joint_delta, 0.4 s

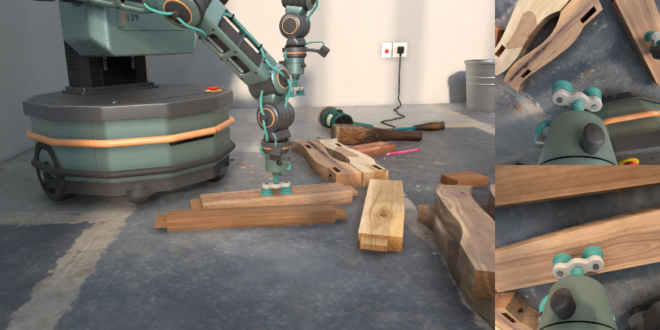R joints 82 -24 38 63 42 -13 -140, 455 94 27, 0 0 -100, -56 -83 0, 40. L joints 134 13 -10 141 2 8 -17, 326 323 233, 0 0 -100, 0 -100 0, 40. Torso joints 41. Camera 1143 -680 378, -69 68 -26, 71 71 -3

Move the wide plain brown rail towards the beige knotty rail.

R508503504511501501504500
